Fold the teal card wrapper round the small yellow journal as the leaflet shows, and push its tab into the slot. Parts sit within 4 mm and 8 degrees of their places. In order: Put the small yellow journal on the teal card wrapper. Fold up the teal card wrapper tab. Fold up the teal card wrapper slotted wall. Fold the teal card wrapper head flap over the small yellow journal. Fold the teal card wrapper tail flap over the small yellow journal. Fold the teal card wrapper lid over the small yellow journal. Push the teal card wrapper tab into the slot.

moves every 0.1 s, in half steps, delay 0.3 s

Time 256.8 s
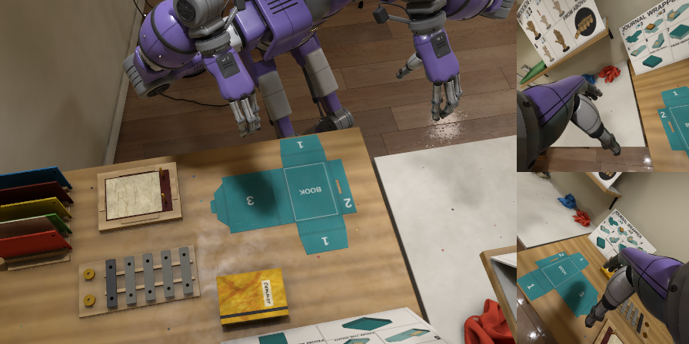C563 R491702391500600500552500415096t515488623i521606624m504606625r487607622e439715423 L582696394500600500448500585096t515512623i521394624m504394625r487393622e626682451

hold
R500496500 L500494500
R500482500e500484500 L500482500e499484502
R499466502e499468502 L499466502e497468505
R499454502e499456502 L499452502e495458505
R501446502e499448498 L499444502e491454505
R500446500498500499500e501448498 L500446500e491454505
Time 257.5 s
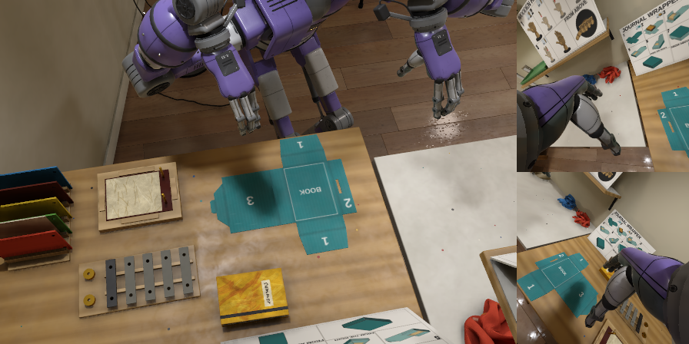C563 R491698391500600500552500415096t515488623i521606624m504606625r487607622e439711423 L582692394500600500448500585096t515512623i521394624m504394625r487393622e626678451

R500454500e500458500 L500456500498500499500e495460503
R500460500500500500500e500460500 L500460500e497462503
R500456500e500454500 L500456500500500500500e495458503
R499452498e499450502 L499452498e493458504
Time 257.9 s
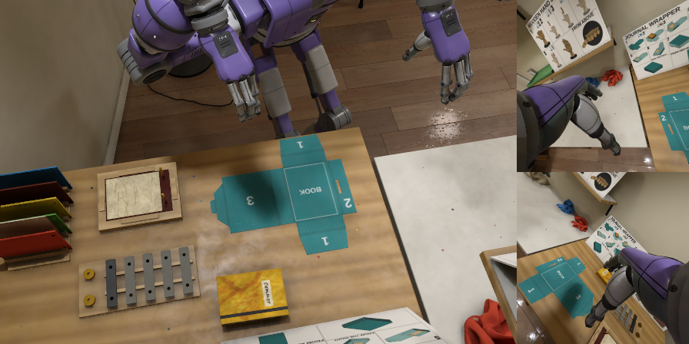C563 R491687391501600499552499415096t515488623i521606624m504606625r487607622e439701423 L582681395500600500448501585096t515512623i521394624m504394625r487393622e624669452

R501458498e499456502 L499458498e495462503
R502470499e499466502 L501472498e501470504
R502486499
R501498498 L501502498
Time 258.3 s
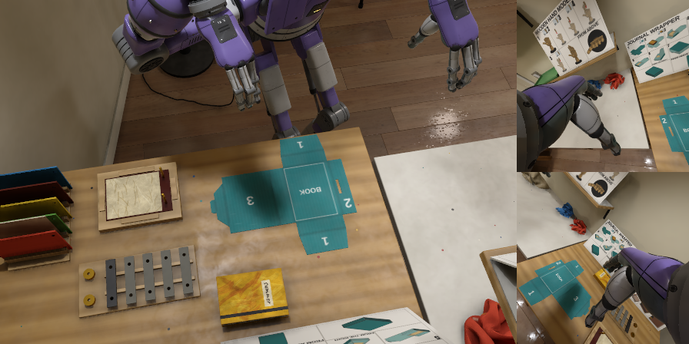C563 R491677391500600499552499415096t515488623i521606624m504606625r487607622e439691423 L582670394500600500448501585096t515512623i521394624m504394625r487393622e623660453

R499502498502500501500
R498498501 L500496500500500500500
R498498501500500500500 L501496502
R500500500
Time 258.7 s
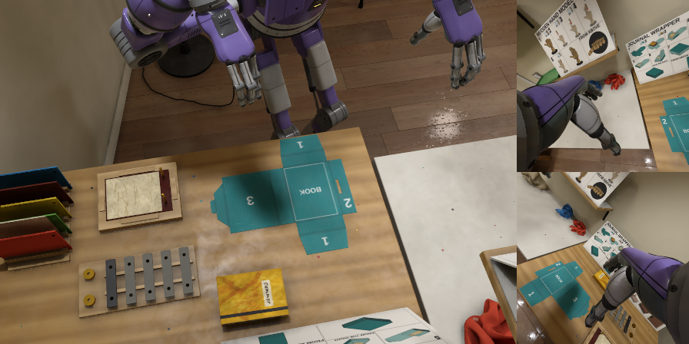C563 R491676390500600500552500415096t515488623i521606624m504606625r487607622e439689423 L582671394500600500448500585096t515512623i521394624m504394625r487393622e623659453

Rt500498499i500503498m500501499
Rt500491496i500511495m500507497r500504498
Rt500482490i500518489m500511493r500511493
Rt498480487i500522484m500519487r500515490
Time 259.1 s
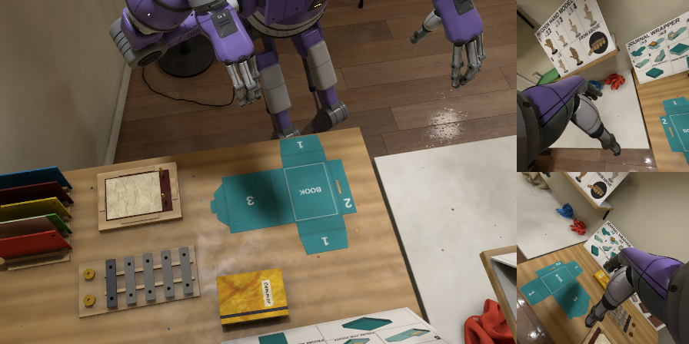C563 R491676391500600500552500415096t515487623i521606624m504607625r487607622e438689423 L582670394500600500448500585096t515512623i521394624m504394625r487393622e623659453

Rt500484487i500514489m500514489r500516489
Rt500492492i500508492m500510492
Rm500507495r500508493
Rr500506495
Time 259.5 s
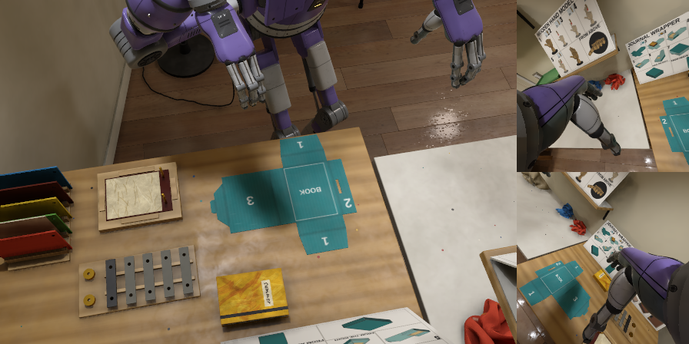C563 R491676391500600500552500415096t514467610i521626610m504624614r487622612e438689423 L582670394500600500448500585096t515512623i521394624m504394625r487393622e623659453

Rt500499499i500501499m500503498
Lt500502500i500497499m500499500
Lt500509496i500489495m500493497r500497498
Lt500517490i500482489m500487492r500489494
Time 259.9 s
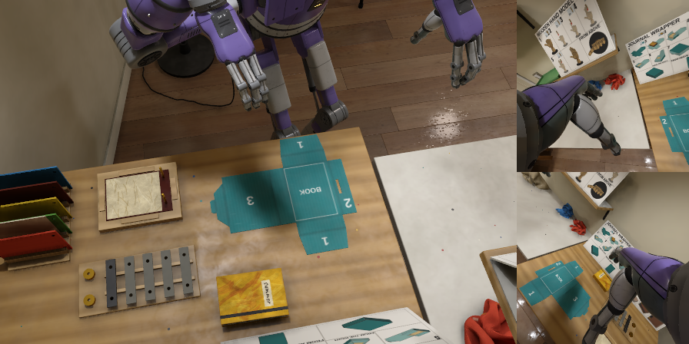C563 R491676391500600500552500415096t515464607i521629607m504630609r487631605e438689423 L582670394500600500448500585096t515512623i521394624m504394625r487393622e623659453

Lt501520487i500482487m500480485r500485491
Lt503516487i500485486m500486488r500484489
Lt500509491m500491492
Lt501504496m500494496r500493494
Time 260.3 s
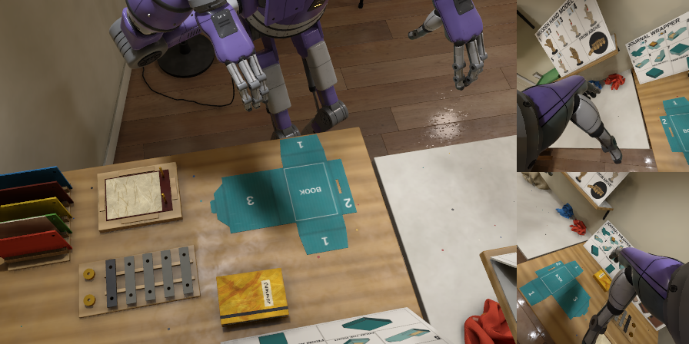C563 R491676391500600500552500415096t515463606i521630607m504631608r487631605e438689423 L582670394500600500448500585096t516531612i521377615m504378615r487381615e623659453

Lt498501499r500494495
Lt499500500i500499500
R503516497500494500500
R509540494500486500500 Lr500499499
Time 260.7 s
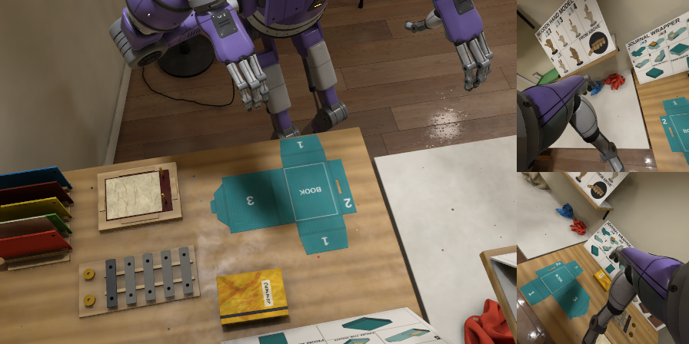C563 R491676391500600500552500415096t515463606i521630607m504631608r487631605e438689423 L582670394500600500448500585096t516537607i521371607m504370609r487372607e623659453

R515570486500478500500
R520596482500470500500
R522604480500466500500
R521604478500466500500
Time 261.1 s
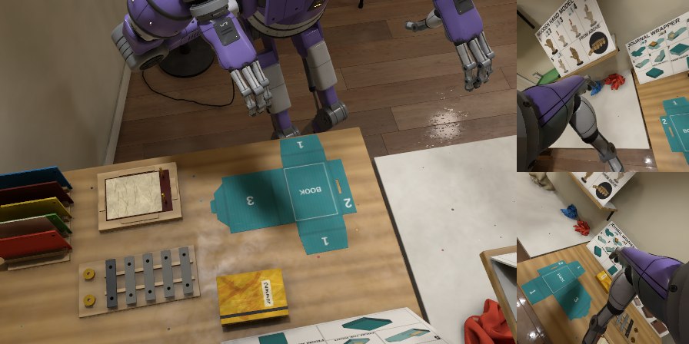C563 R493684389500600500560500420096t515463606i521630607m504631608r487631605e439696424 L582670394500600500448500585096t515536607i521370607m504369608r487369605e623659453

R521604478500466500500
R523604477500466500500
R521602478499466498500
R519604478499466498500
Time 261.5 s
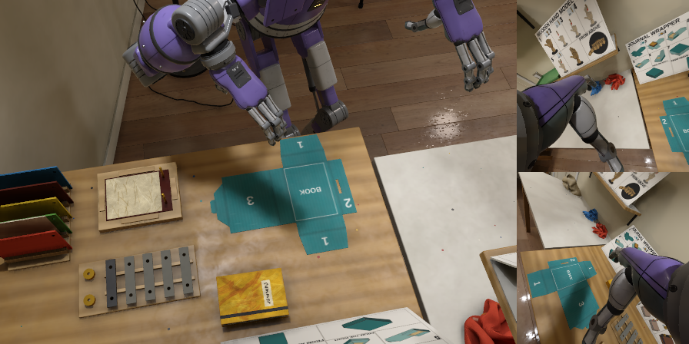C563 R498709384499600500580501440096t515463606i521630607m504631608r487631605e441713429 L582670394500600500448500585096t515536607i521370607m504369608r487369605e623659453

R517606477500466500500
R519608476500464500500
R519608478498464501500
R522602480498466501500
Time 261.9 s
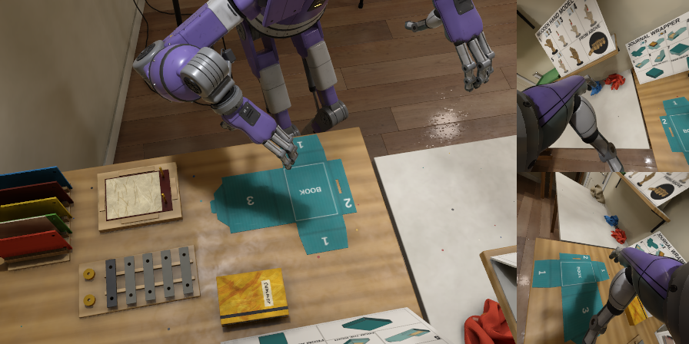C563 R502732379500600501593501462096t515463606i521630607m504631608r487631605e443723434 L582670394500600500448500585096t515536607i521370607m504369608r487369605e623659453

R522602480498466501500
R520604480500466500500
R516586483499472498500
R511562487498480499500
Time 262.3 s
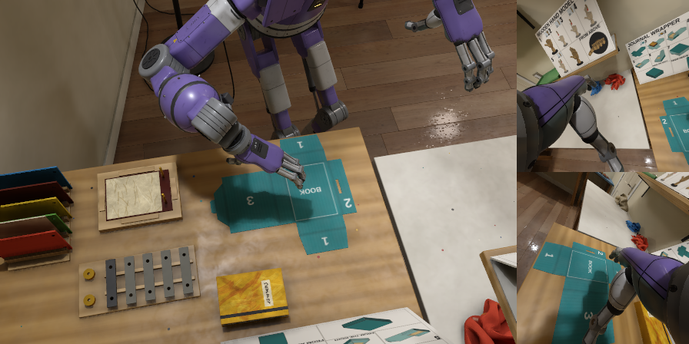C563 R506751375499600501599501484096t515463606i521630607m504631608r487631605e445727434 L582670394500600500448500585096t515536607i521370607m504369608r487369605e623659453

R506536492498488501500
hold
R500502500
hold
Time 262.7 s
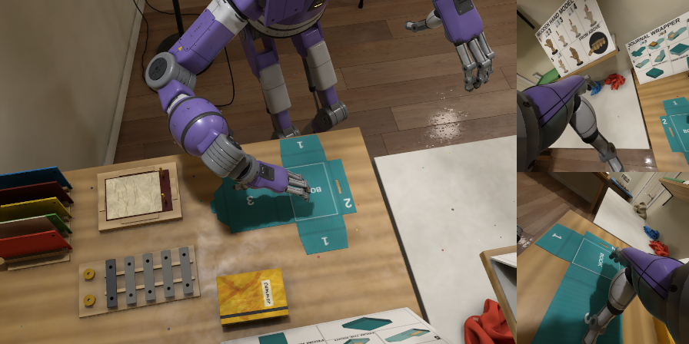C563 R509766373499600500600501500096t515463606i521630607m504631608r487631605e449729431 L582670394500600500448500585096t515536607i521370607m504369608r487369605e623659453

hold
R498516501
R496530501
R496534499
R498530499e511516510
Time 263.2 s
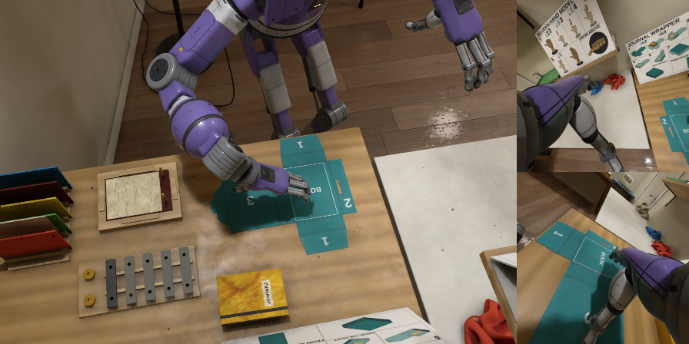C563 R509767373499600500600501501096t515463606i521630607m504631608r487631605e449730431 L582670394500600500448500585096t515536607i521370607m504369608r487369605e623659453

R499522498e510514508
R500514500e503506505
R500508500
R498506501500500500500
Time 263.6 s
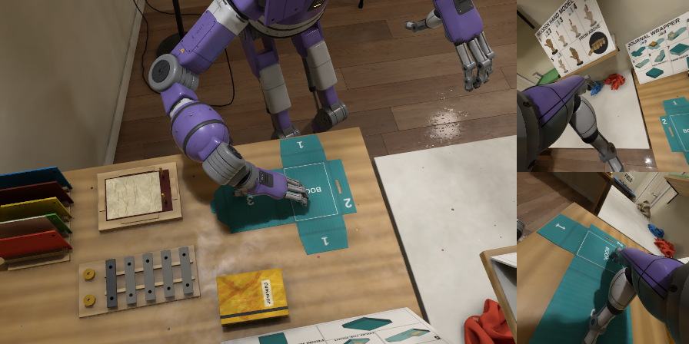C563 R508773373499600500600501501096t515463606i521630607m504631608r487631605e451732433 L582670394500600500448500585096t515536607i521370607m504369608r487369605e623658453

R500504500
Rm500499501
Rm500498501
R500506500
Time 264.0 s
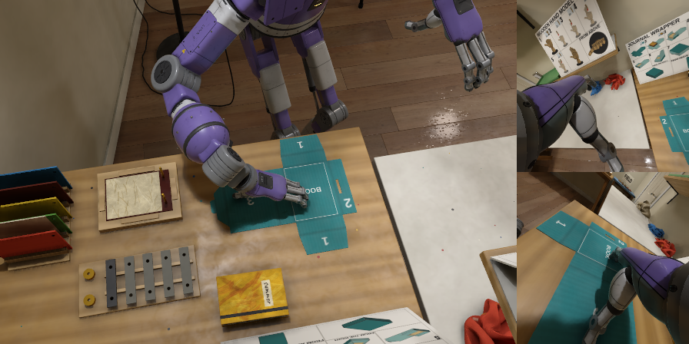C563 R508774372500600500600500501096t515463606i521630607m504632607r487631605e451733433 L582670394500600500448500585096t515536607i521370607m504369608r487369605e623658453

R500510500
hold
R501510502501500502500m500498502
R501512502t500501500
Rm500497503
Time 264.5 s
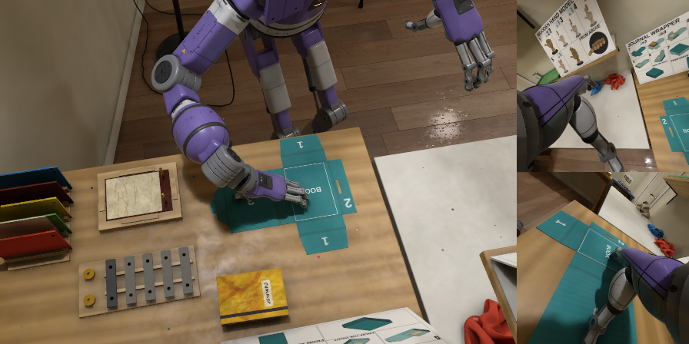C563 R508774372501600500600499501096t515463606i521630607m504631607r487631605e451733433 L582670394500600500448500585096t515536607i521370607m504369608r487369605e623658453

R498512501
Rt500501502
R503512503503504503500
R506512507503510503500t500502502m500497504
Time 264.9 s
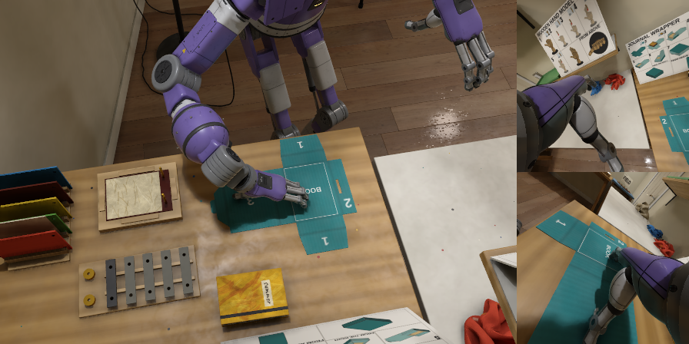C563 R508775372502600499600498500096t515463605i521630607m504631607r487631605e451733434 L582670394500600500448500585096t515536607i521370607m504369608r487369605e623658453

R509514512501516504500
R514514515501520504500t503502502
R517514516503522503500m498497503
R517514516503524503500t504502502
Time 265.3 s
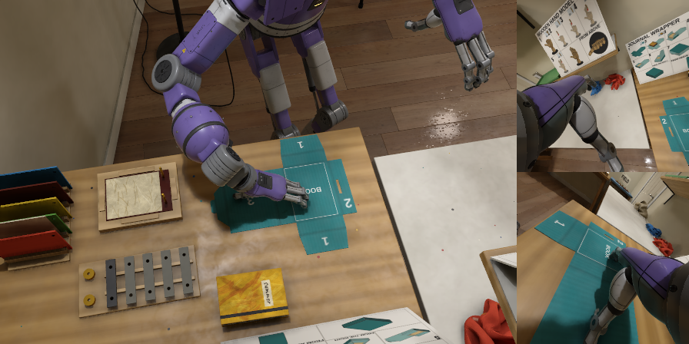C563 R509774373502600499600498494096t513463606i521630607m505631608r487631605e450734436 L582670394500600500448500585096t515536607i521370607m504369608r487369605e623658453

R519514516503524503500m498497503
R519514518503524503500t505502502
R519514518503524503500
R521514515503524503500t505502502
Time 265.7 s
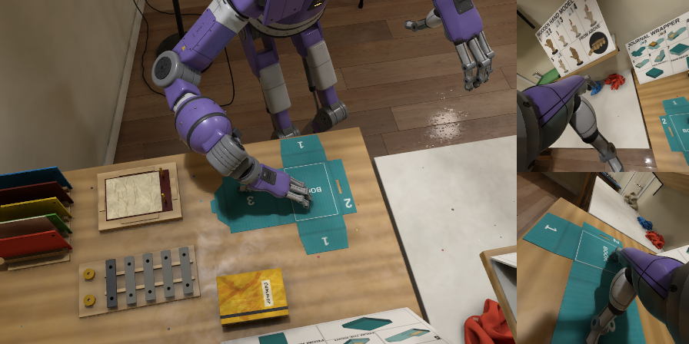C563 R512774376502600499598498481096t513463606i521630607m505630608r487631605e450736441 L582670394500600500448500585096t515536607i521370607m504369608r487369605e623658453

R523514515503524505500m499499502
R523514517503522505500
R523514517505522503500
R523514515505522503500m501499502
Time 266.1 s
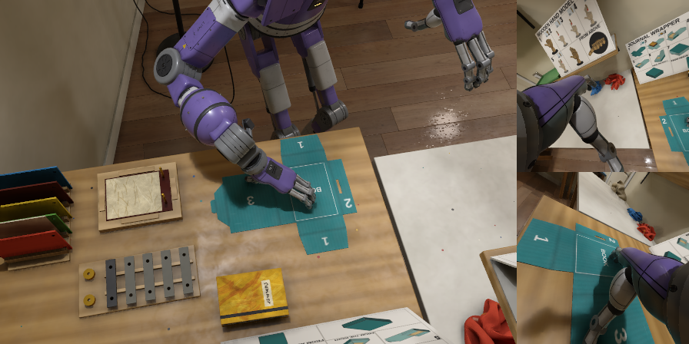C563 R516774378502600498594498465096t515463606i521630607m503629609r487631605e451739445 L582670395500600500448500585096t515536607i521370607m504369608r487369605e623658453

R520512511503518503500
R515512510503512503500m502499502
R510512506505508503500
R505512505t500502502m503498502
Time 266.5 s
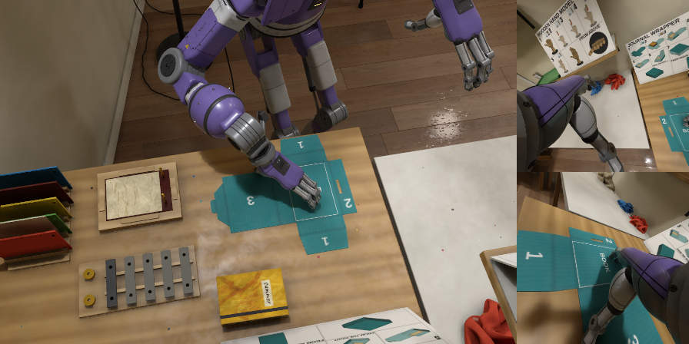C563 R521774381502600498586497449096t518464606i521630607m502631608r487631605e453742448 L582670394500600500448500585096t515536607i521370607m504369608r487369605e623658453

hold
Rt499502502
Rm503497502
hold
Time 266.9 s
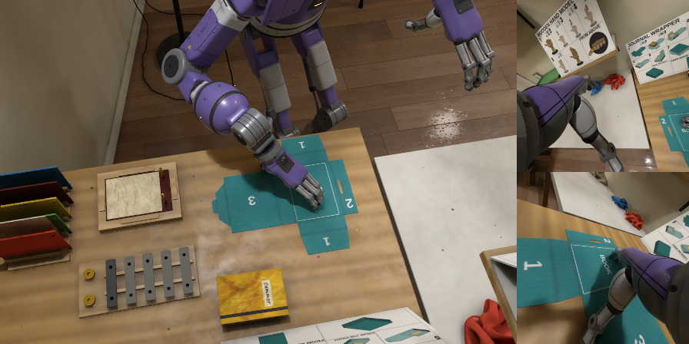C563 R522774382502600498584497446096t517463606i521630607m503631608r487631605e453743449 L582670394500600500448500585096t515536607i521370607m504369608r487369605e623658453

R503510503503498503500t499502502
R513502509498494494500m504497502
R525492516492490486500
R539488521488486478500m501499501
R549490522487486476500m498501499
R549496522491486482500m498502499
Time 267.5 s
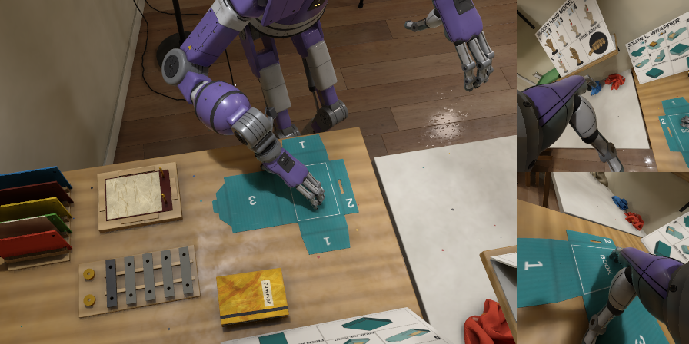C563 R523774383505600497585494448096t514463606i521630607m506629609r487631605e454744451 L582670394500600500448500585096t515536607i521370607m504369608r487369605e623658453

R549500522494486487500t502503502
R549502520498488492500m499501499
R549500520498488494500t503503502
R548498518499488496500t503503503
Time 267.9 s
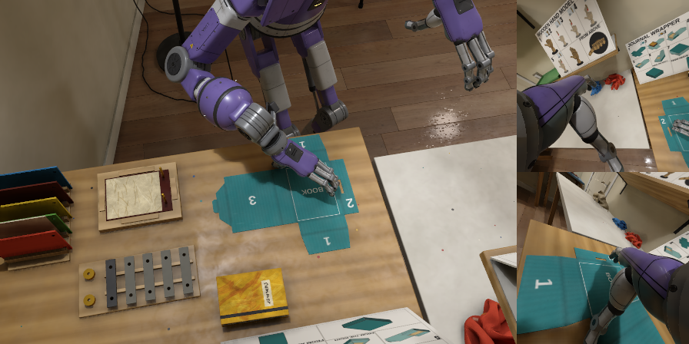C563 R534771387518598491589480459096t513463606i521630607m504630609r487631605e455746453 L582670394500600500448500585096t515536607i521370607m504369608r487369605e623658453

R548498516499490496500t503503502
R547496514499490496500
R549496514499488496500
R548498510501488498500
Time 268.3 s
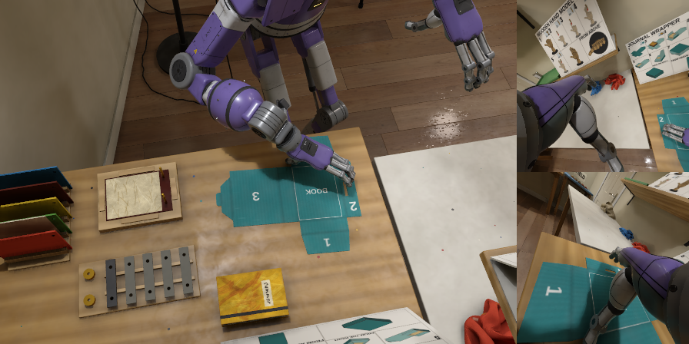C563 R543771391519598492592479466096t515464606i521630607m504630608r487631605e459748449 L582670394500600500448500585096t515536607i521370607m504369608r487369605e623658453

R546498508501490498500t500500501
R546496508499490498500t500499500
R545498507500490500500t499498499
R545500505500490500500
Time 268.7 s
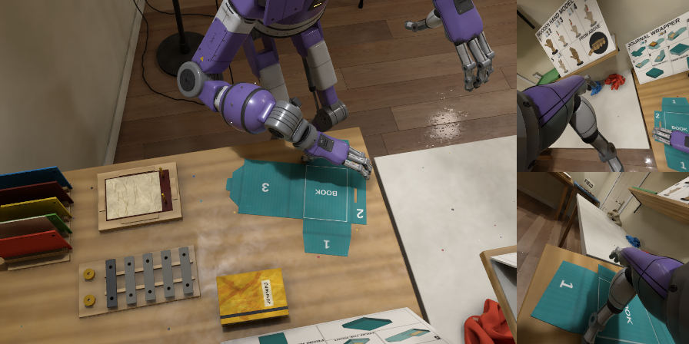C563 R553770393521598494594478474096t517466607i521630607m504630608r487631605e465750443 L582670394500600500448500585096t515536607i521370607m504369608r487369605e623658453

R542502501499490498500t499499499
R527504501
R513504501500496500500t499500500
Rt499500500
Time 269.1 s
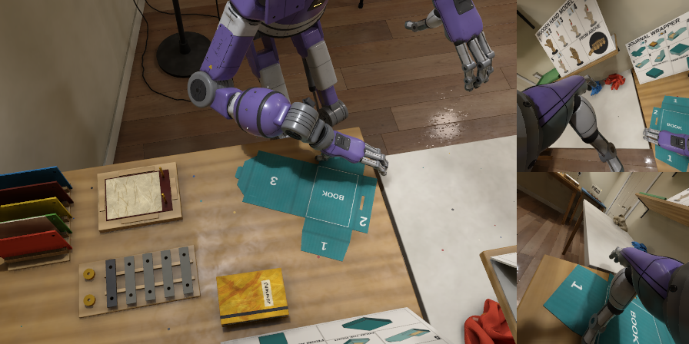C563 R563770395521598496596478480096t516464606i521630607m504630608r487631605e472752438 L582670394500600500448500585096t515536607i521370607m504369608r487369605e623658453

hold
hold
R496496501 Lt500495505i500506505m500507505r500506505
R490486503 Lt500489509i500512509m500512509r500512510
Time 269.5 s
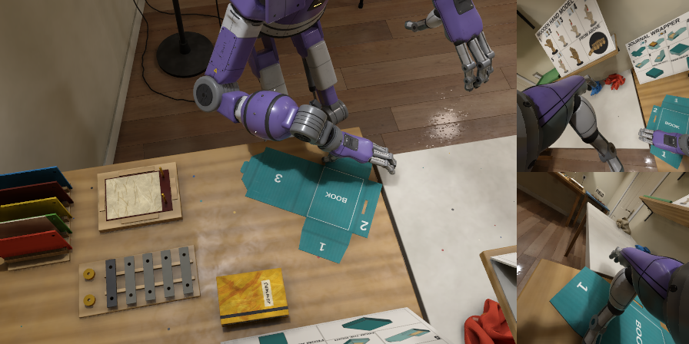C563 R565770395521598496596478483096t515463606i521630607m504630608r487631605e474752437 L582670394500600500448500585096t515536607i521370607m504369608r487369605e623658453

R482456503 Lt500488509i500512510m500513510r500513510
R475426498500496500500 Lt500490507i500510508m500507506r500506504
R464414483501488502500 Li500504503m500505503r500505503
R456422466501482502500e483456443 Lt500500501m500501500
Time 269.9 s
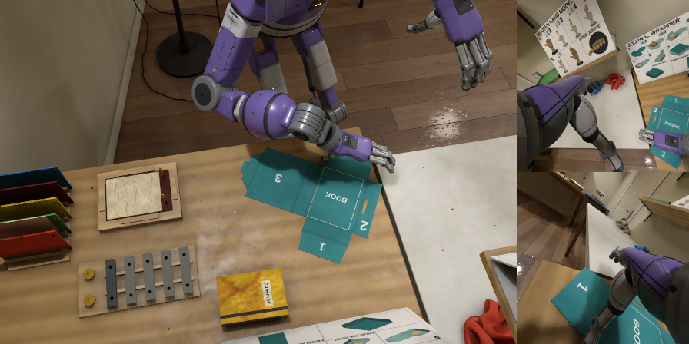C563 R563764395522598496596478483096t515463606i521630607m504630608r487631605e472751436 L582670394500600500448500585096t515526615i521381616m504381618r487381614e623658453

R450424453501476504500e488452439 Lt500496501i500507502m500505501
R451426449501474504500 Lt500504497i500501501m500501501
R454428450501474504500 Lt500500499
R457432456501478504500 Lt500495502i500499500
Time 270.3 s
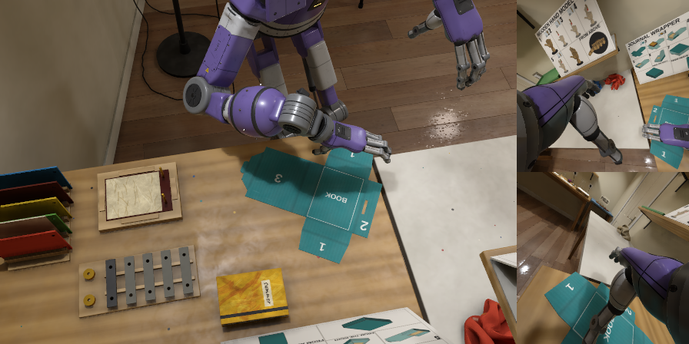C563 R554749389520598499598480495096t515463606i521630607m504630608r487631605e468742425 L582670394500600500448500585096t515522618i521386619m504384619r487384616e623658453

R472456472501486502500 Lt500484506i500508502m500504501
R489484490 Lt500500501i500500499m500500501
Lt500505498i500497499m500499500
R500500500 Lt500508497
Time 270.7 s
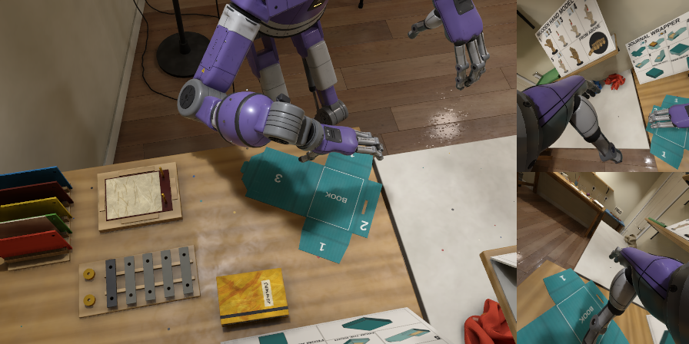C563 R546736381518598502598482510096t515463606i521630607m504630608r487631605e468732415 L582670394500600500448500585096t515516620i521388620m504386620r487384616e623658453

hold
hold
hold
B501499495
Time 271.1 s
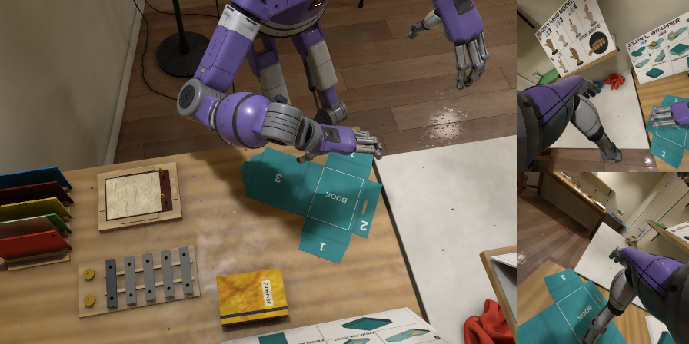C563 R546735381518598502598482511096t515463606i521630607m504630608r487631605e468732414 L582670394500600500448500585096t515521618i521385619m504385620r487384616e623658453

B502498486
B503497475
B505496465
B506495455
B507494447
B509493439
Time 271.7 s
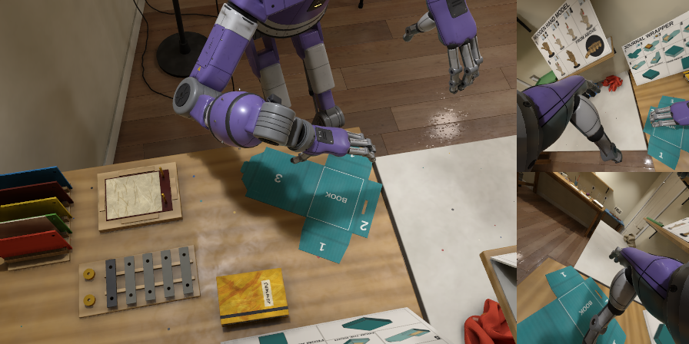C563 R539735379518598501598482506096t515463606i521630607m504630608r487631605e461732418 L576670391500600500452500588096t515521618i521385619m504385620r487384616e619658446

B510492433
B510491428
B510490422
B511490420
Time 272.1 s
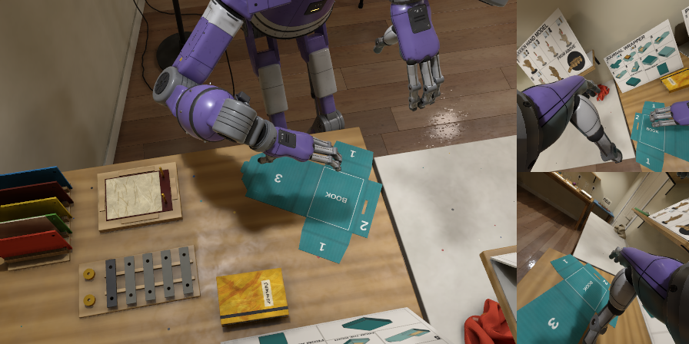C563 R518735376518598498598482489096t515463606i521630607m504630608r487631605e446732427 L556670382500600500467500594096t515521618i521385619m504385620r487384616e607658428

B511489419
B511489417
B511490419
B511491422
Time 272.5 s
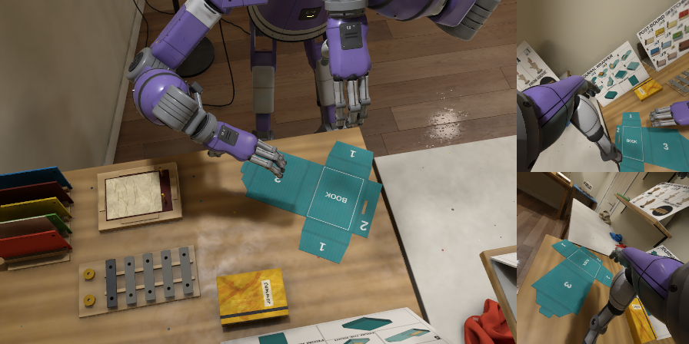C563 R487735378517598494593482467096t515463606i521630607m504630608r487631605e429732444 L525670374500600500490500599096t515521618i521385619m504385620r487384616e585658407

B510491426
B509491431
B508492436
B508493442
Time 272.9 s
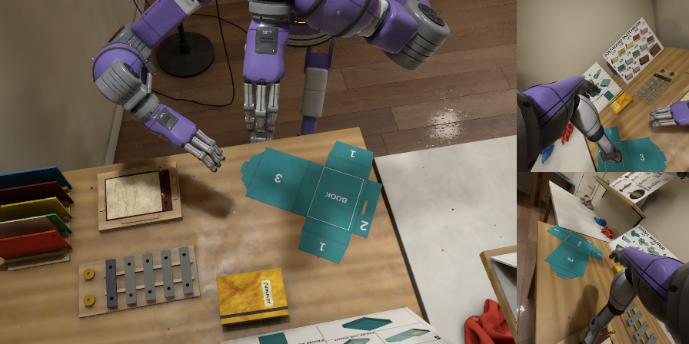C563 R456735387516598490582482446096t515463606i521630607m504630608r487631605e416732465 L493670374500600500513500599096t515521618i521385619m504385620r487384616e559658393

B507494451
B506495461
B504497470
B503498480
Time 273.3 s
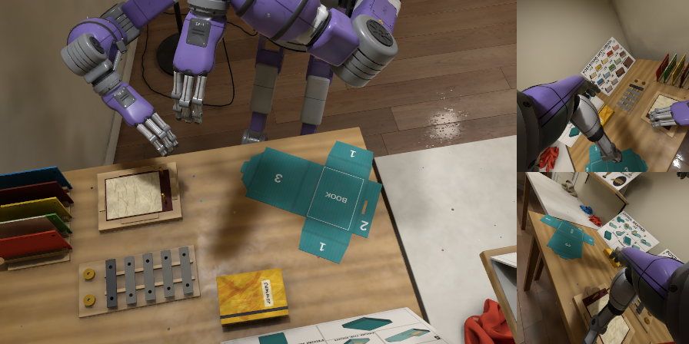C563 R435735399513598487571482432096t515463606i521630607m504630608r487631605e409732482 L468670380500600500531500595096t515521618i521385619m504385620r487384616e538658386

B501499491
hold
hold
hold
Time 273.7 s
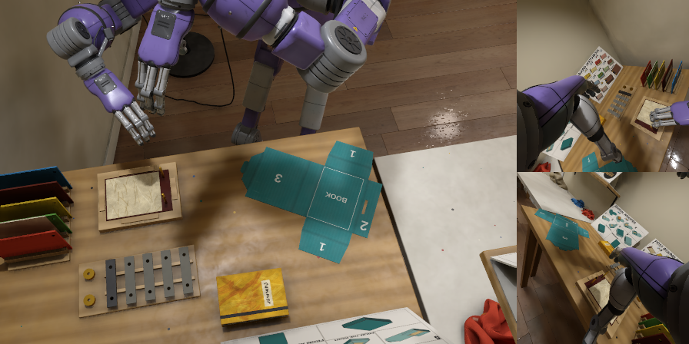C563 R426735405512598486566482427096t515463606i521630607m504630608r487631605e408732488 L458670383500600500538500592096t515521618i521385619m504385620r487384616e530658385

hold
hold
L498500494501500502500
L495504481502498506500
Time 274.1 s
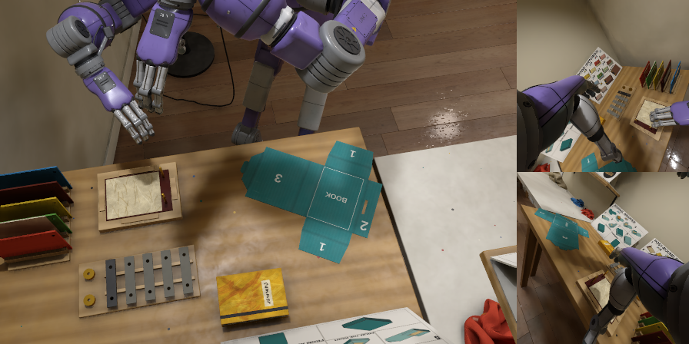C563 R426735405512598487566482427096t515463606i521630607m504630608r487631605e408732488 L459670383500600500538500592096t515521618i521385619m504385620r487384616e530658385

L489510457505496511500e501534487
L483520430506492515500e495558483
L484534401507488519500e503570479
L493554373508482521500e511586478
L510578352507478519500e513604480
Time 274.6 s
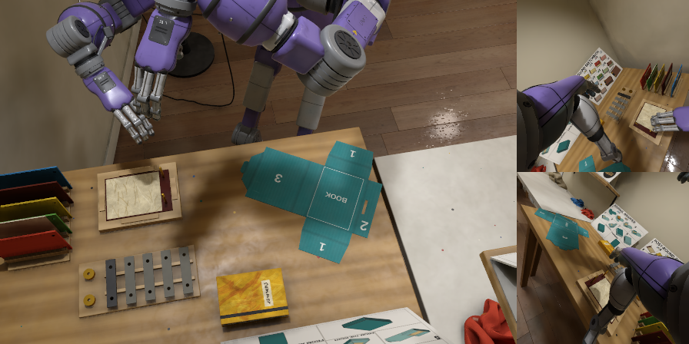C563 R426735405512598487566482427096t515463606i521630607m504630608r487631605e408732488 L457671377494600502537500593096t515521618i521385619m504385620r487384616e530665382

L531604338506472513500e517612485
L554638337505468505500e519618493
L576660343503466497500e523616502
L594674365501466489500e527610509
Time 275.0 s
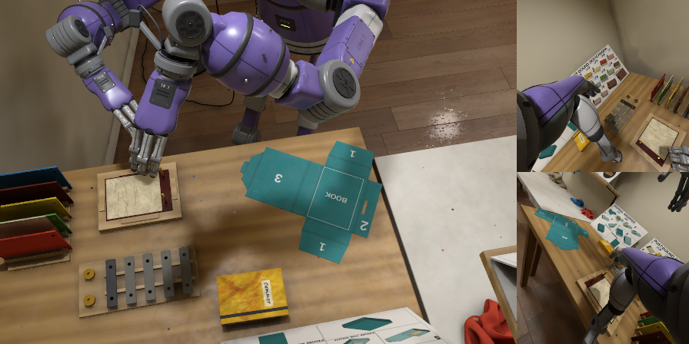C563 R426736405512598487566482427096t515463606i521630607m504630608r487631605e408732488 L456684350480598506524499597096t515521618i521385619m504385620r487384616e532685378

L608680392501470481500e529604515
L609670421502476477500e528590519
L601650446502480477500e524574520
L582614468501486481500e519556518
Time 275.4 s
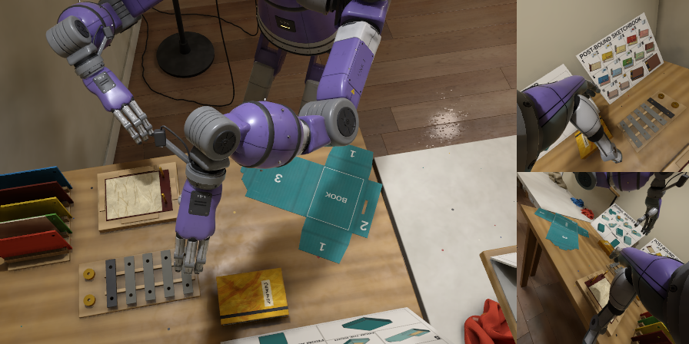C563 R426735405512598487566482427096t515463606i521630607m504630608r487631605e408732488 L473718319483598505500494600096t515521618i521385619m504385620r487384616e537707380

L556572485501492487500e514536513
L528536495500496492500e506518507
L506508498
L500502500
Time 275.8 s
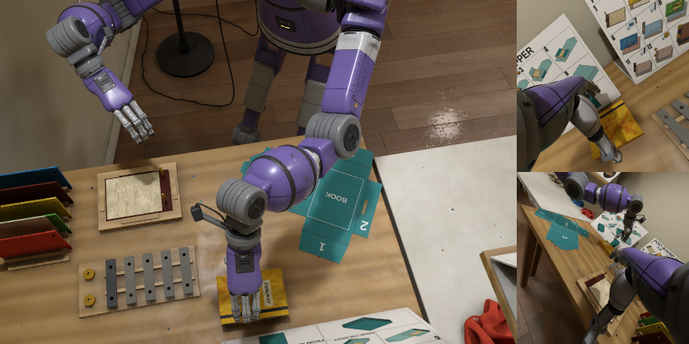C563 R426735405512598487566482427096t515463606i521630607m504630608r487631605e408732488 L494747309497600507487493599096t515521618i521385619m504385620r487384616e542720384

hold
hold
L500514500
L502536499
